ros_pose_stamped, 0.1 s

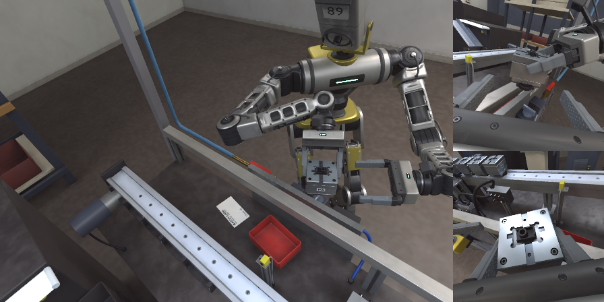R 459 -177 318, 80 -20 -56, -25 -97 0, 80. L 491 -74 304, -25 -96 -9, -97 25 0, 110. Camera 962 -363 967, -70 -9 -71, 4 99 -16
right_pose: {position: {x: 0.4586, y: -0.1770, z: 0.3182}, orientation: {x: 0.877, y: -0.110, z: 0.465, w: 0.058}}
right_gripper: {position: 0.0800}
left_pose: {position: {x: 0.4912, y: -0.0742, z: 0.3042}, orientation: {x: 0.451, y: -0.583, z: 0.413, w: 0.535}}
left_gripper: {position: 0.1100}

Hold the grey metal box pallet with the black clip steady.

right_pose: {position: {x: 0.4574, y: -0.1768, z: 0.3210}, orientation: {x: 0.875, y: -0.110, z: 0.468, w: 0.058}}
right_gripper: {position: 0.0700}
left_pose: {position: {x: 0.4845, y: -0.0965, z: 0.3042}, orientation: {x: 0.451, y: -0.583, z: 0.413, w: 0.535}}
